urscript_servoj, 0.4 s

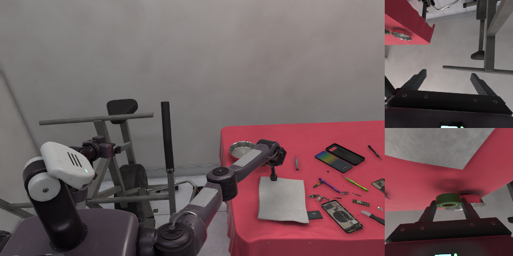R joints 80 23 85 23 44 -47 -122, 729 -571 48, 74 11 -66, -15 99 0, 60. L joints 27 -9 -19 125 6 -85 -4, 575 40 302, 87 -32 -37, 34 94 0, 110. Torso joints 524. Camera -370 -326 940, 85 5 -53, 1 -100 -9
servoj([1.3890, 0.3963, 1.4841, 0.4060, 0.7703, -0.8152, -2.1356]) # right
rq_move(116) # right
servoj([0.4736, -0.1527, -0.3367, 2.1809, 0.0991, -1.4832, -0.0686]) # left
rq_move(0) # left
set_torso([0.524])

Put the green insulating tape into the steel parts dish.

servoj([1.4683, 0.1654, 1.4986, 0.7095, 0.8376, -0.6781, -2.0875]) # right
rq_move(139) # right
servoj([0.4744, -0.1533, -0.3371, 2.1798, 0.0991, -1.4832, -0.0686]) # left
